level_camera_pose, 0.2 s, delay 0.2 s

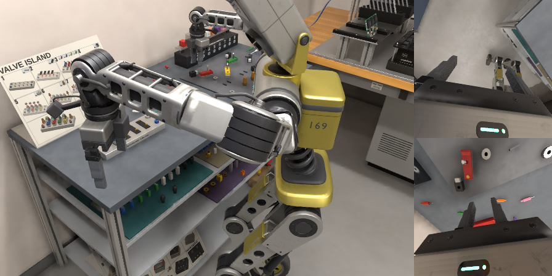R -42 691 1535, -3 100 2, 64 3 -76, 36. L -194 489 587, 0 100 0, 15 0 99, 110. Base. Camera 805, 0 59 81, 100 -1 0
R490673634497600502564503424036 L452622397500600500515500599110 B500500500

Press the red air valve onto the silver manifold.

R500676650500600500545500410036
